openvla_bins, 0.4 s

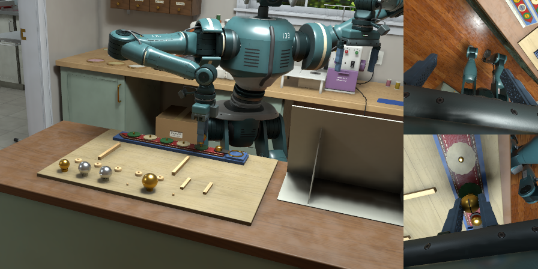R 1 7 1427, -6 93 35, 32 -32 89, 26. L 494 -215 1394, -6 93 35, -97 2 -24, 110. Base. Camera 581, 6 -93 -35

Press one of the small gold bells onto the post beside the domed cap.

126 140 132 128 128 128 1 128 128 128 128 128 128 255 128 128 128
